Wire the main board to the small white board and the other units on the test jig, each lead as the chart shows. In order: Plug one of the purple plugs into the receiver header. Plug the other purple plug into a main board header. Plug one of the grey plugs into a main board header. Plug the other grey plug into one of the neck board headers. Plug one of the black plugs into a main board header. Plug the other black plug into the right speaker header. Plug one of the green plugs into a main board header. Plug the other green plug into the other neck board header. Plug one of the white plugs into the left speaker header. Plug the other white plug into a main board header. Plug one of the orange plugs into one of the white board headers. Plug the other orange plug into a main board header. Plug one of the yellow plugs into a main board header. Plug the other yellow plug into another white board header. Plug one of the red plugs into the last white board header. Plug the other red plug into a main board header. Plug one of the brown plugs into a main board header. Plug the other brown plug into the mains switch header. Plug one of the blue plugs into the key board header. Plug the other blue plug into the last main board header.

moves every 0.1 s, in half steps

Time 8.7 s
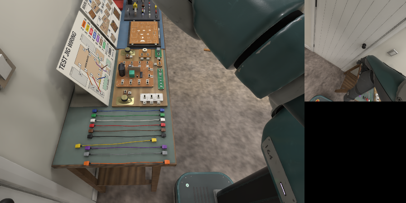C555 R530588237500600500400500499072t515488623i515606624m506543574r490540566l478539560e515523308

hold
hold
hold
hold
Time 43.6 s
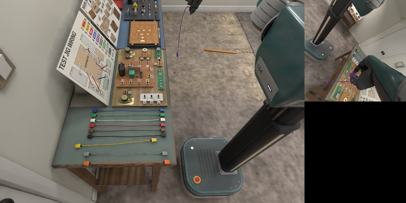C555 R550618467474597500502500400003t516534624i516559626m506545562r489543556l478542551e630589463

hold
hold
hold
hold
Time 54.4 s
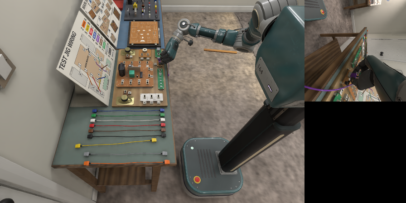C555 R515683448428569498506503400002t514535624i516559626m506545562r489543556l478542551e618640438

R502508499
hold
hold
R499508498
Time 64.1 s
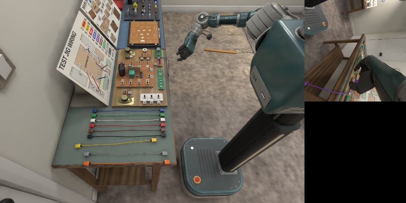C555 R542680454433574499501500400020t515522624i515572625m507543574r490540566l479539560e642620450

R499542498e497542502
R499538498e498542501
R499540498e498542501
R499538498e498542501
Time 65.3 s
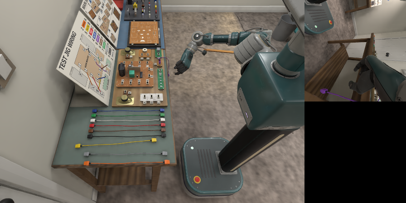C555 R542708454433574499501500400020t515522624i515572625m507543574r490540566l479539560e642648450

R501544497e498546501
R501544497e498546501
R499544498e498546501
R499544498e496546500
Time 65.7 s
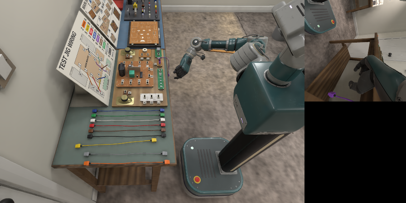C555 R542718454433574499501500400020t515522624i515572625m507543574r490540566l479539560e642657450

R499538498e498542501
R500536500e498540501
R500532500e498540501
R499524498e500534500
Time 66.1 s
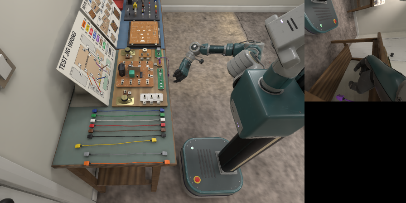C555 R542726454433574499501500400020t515522624i515572625m507543574r490540566l479539560e642666450

R501516497e500522500
hold
hold
R499500498
hold
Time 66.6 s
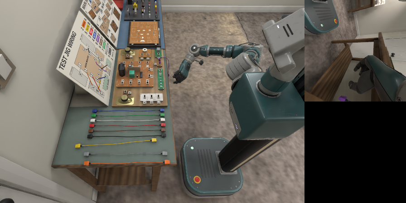C555 R542728454433574499501500400020t515522624i515572625m507543574r490540566l479539560e643669450

hold
R499500498500504500500
R498498501500510500500t500501500e504490502
R497498502502516499500t500505499i500495499m500500499r500500499l500500499
R495498503502520499500t501500500i499500500m499500500r499500500l500501500e512482500
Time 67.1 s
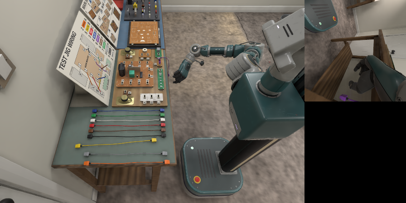C555 R541728455433574504494500400018t515524624i515571625m507543574r490540566l479539559e644667450

R495496503500524500500t500499500i499500500r499500500l500500501e514474501
R495496503500528500500i500501500r500500501l500500501e515468503
R494496501500532500500e514466504
R495496503500532500500e510464506
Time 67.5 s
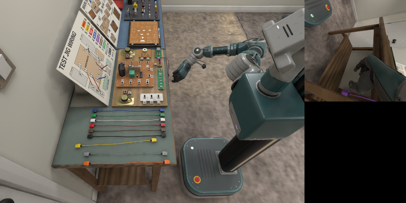C555 R540728456436575518473500404019t515523624i515570625m506543574r490540567l479539560e647660450

R493496504501530502500
R493496504501530502500t500501500m501500500r500500499
R493498504500532500500t500505500i500496500l500500499
R491498505500532500500t500501500i500500501
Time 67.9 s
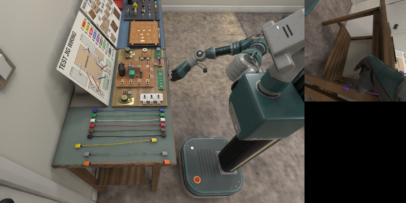C555 R539727458442574532451500413017t515524624i515570625m506543574r490540566l479539560e648653451

R491496505500532500500t500506499i500495499m500500499
R491494505502532499500t500498500i500501500m499500500l501500500
R490494506503530501500
R489494504501530502500t500497501m500500501
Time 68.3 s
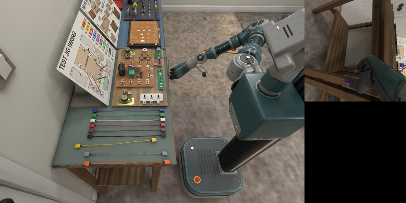C555 R538726460451574546432500426016t515525624i516569625m506543574r490540566l479539559e641638459

R490494503501532502500
R492498502500532500500
R493498504502528499500
R495496503502522499500
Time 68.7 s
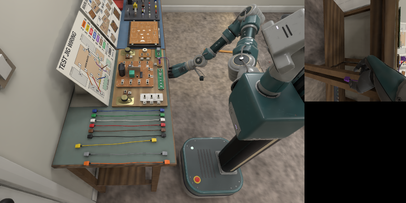C555 R536725462463575555417500444017t515524625i516569625m506543575r490540566l479539559e625626466

R497496502500516500500
R497498499501512502500
hold
hold
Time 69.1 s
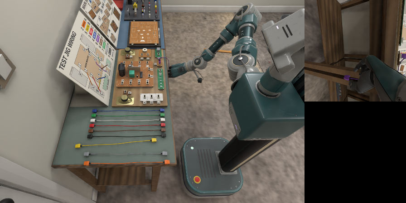C555 R536725462467574559412500452017t515524625i516570625m506543575r490540566l479539559e622626467

hold
R498500501
R497504502502500499500i499499500
R495508503502502499500
R494510506502502499500t500501500i499500500
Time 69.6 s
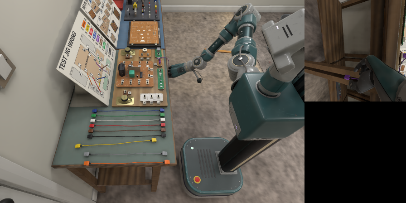C555 R535726463468574559412501452017t515524625i515569625m506543575r490540566l479539559e621626467

R493512508502502499500i500499500
R492516509503502498500t500502500
R490518510503502498500t500501500
R492516509503502498500
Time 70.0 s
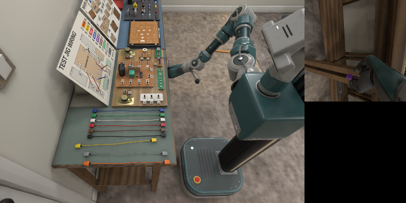C555 R534730466470573561412503453015t515526625i515569625m506543575r490540566l479539559e617628468

R493514508502502499500
R495512507502502499500
R496508505502502499500
R497506502
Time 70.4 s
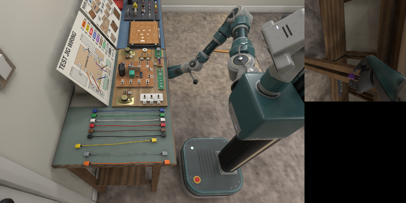C555 R532732467471573563411504455015t515526625i515568625m506543575r490540566l479539559e614630469

hold
hold
hold
hold
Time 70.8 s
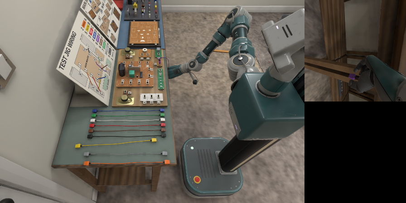C555 R532733468472573563411504455015t515526625i515568625m506543575r490540566l479539559e613630470

hold
R500500500
hold
R500500500
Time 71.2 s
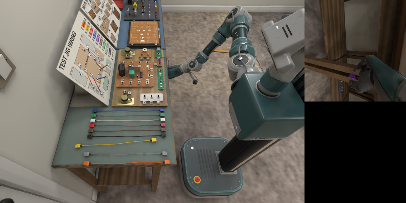C555 R532733468472573563411504455015t515526625i515568625m506543575r490540566l479539559e613630470

R501500502
hold
R500500500
hold
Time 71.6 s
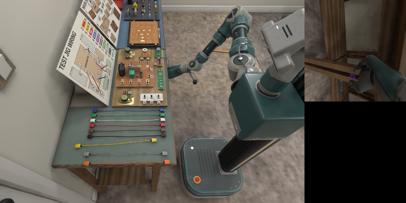C555 R532733468472573563411504455015t515526625i515568625m506543575r490540566l479539559e613630470

hold
hold
Rt500504500i500496500
Rt500505500i500495500
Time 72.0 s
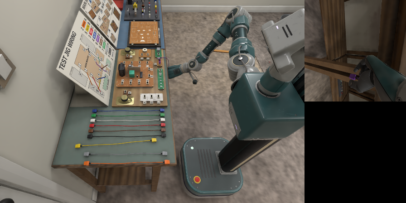C555 R532733468472573563411504455014t515527625i515568625m506543575r490540566l479539559e613630470

Rt500505500i500495500
Rt500505500i501495500
Rt500505500i501495500
Rt500505500i501495500
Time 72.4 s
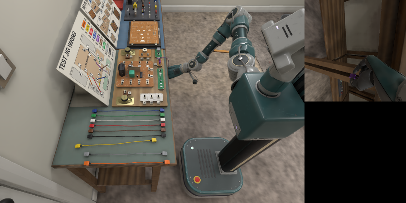C555 R532733468472573563411504455005t515533625i516562626m506543575r490540566l479539559e613630470

Rt500502499i500497499
Rt501513496i502487496m500500498r500500499l500500499
Rt502522492i503478492m500500497r500500497l500500497
Rt503527489i505474489m500500497
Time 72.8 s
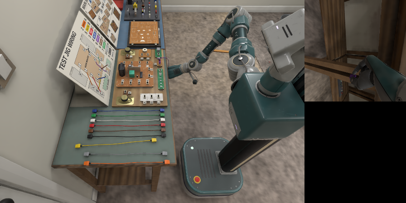C555 R532733468472573563411504455000t516541623i517552623m506543573r490540565l479539558e613630470

Rt502516493i503486493m500500497r500500497l501500497
Rt502518492i503484492m500500497r500500497l501501498
Rt499496502i499504502m500500503r500500503l500500503
Rt499498502i497502502
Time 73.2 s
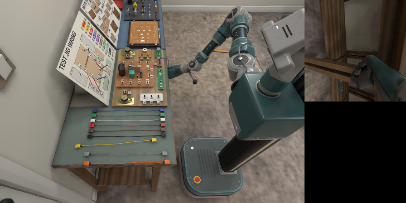C555 R532733468472573563411504455000t516542623i518552624m506543570r490540562l479540556e613630470

Rt499500502
Rt500503501i500497501
Rt501505498i501494498
Rt502516493i503483493m500500497r500501498l500500498
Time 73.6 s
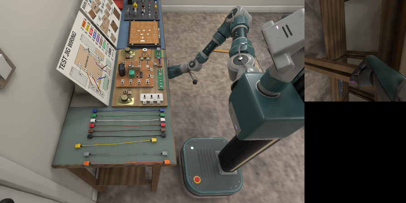C555 R532733468472573563411504455000t515541625i516553626m506543574r490540566l479539559e613630470

Rt503526488i505474487r500500497
Rt504528487i506473486m500500497r500500497l501500497
Rt504527487m500500497r500500497l501501497
Rm500500497l501500498
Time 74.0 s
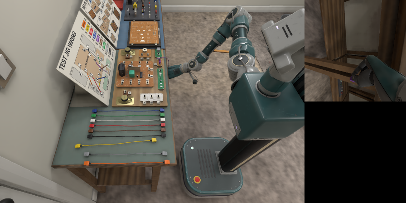C555 R532733468472573563411504455000t513543623i517551625m506544570r490540562l479540556e613630470

Rt504520491i504480490m500500499r500500499l501500500
R501498497503500501500t503507497i501492496m500500503r500500502l500500502
Rt502492501i499507500m500500505r500500504l500500502
R502500496504500502500t502496501i500504501m500500505
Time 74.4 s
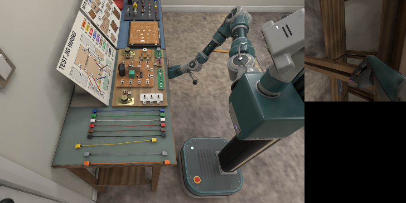C555 R532733468471572564411504455000t514541624i517553625m506543572r490540563l479540557e613630470

R502500496505500504500t501492501i499508501l500500502
R501498495506500503500t500496500i499503500r500500502
R501498495505500501500t500492500i499507500l500500502
R501500495505500501500t500499500i500501500
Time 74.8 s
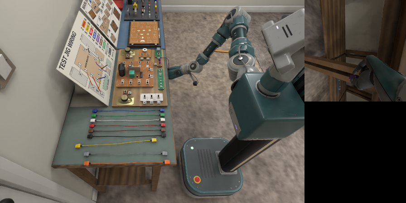C555 R533733468470569566411504455003t515534624i516559625m507544575r490540566l479539559e612631470

R502500496506500503500t500494500i499506500
R501498495506498503500t500492500i499508500
R500498496505500504500
R501500497504500502500i500505500
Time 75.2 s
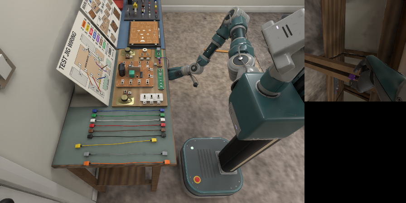C555 R533733467468565569411504455015t515526624i515568626m507544575r490540566l479539559e611632470

R501500497503500501500e489498502
R501498497503500501500
hold
hold
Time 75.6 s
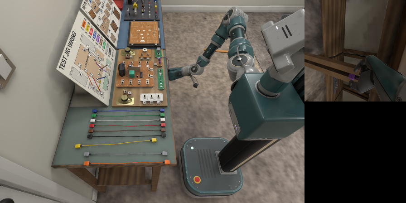C555 R533733467468564570411504455017t515524624i515569625m507544575r490540566l479539559e610632470

hold
hold
hold
hold
hold
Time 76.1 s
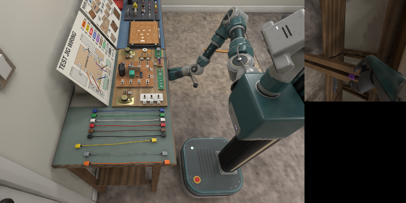C555 R533733467468564570411504455017t515524624i515569625m507544575r490540566l479539559e610632470

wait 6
R499502503
R500504504
R500504504
R500502504
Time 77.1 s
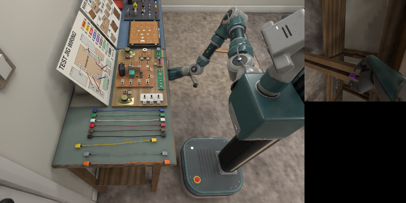C555 R533734468468564570411504455017t515524624i515569625m507544575r490540566l479539559e609632470

R501502502
hold
hold
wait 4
R499498498501500502500
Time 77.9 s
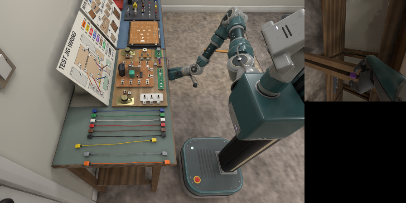C555 R533734468468564570411504455017t515524624i515569625m507544575r490540566l479539559e609632470

R499498498503500501500
R499498498503500501500
R501500497504500502500
R501500497505500504500
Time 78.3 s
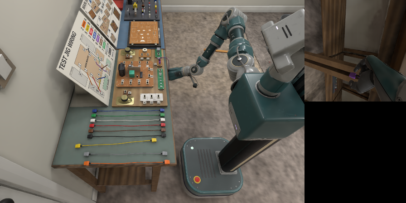C555 R533734468467562571411504455017t515524624i515569625m507544575r490540566l479539559e608633471

R501500497506500503500
R501500497505500501500
R501500497505500501500e483500503
R501500497506500503500
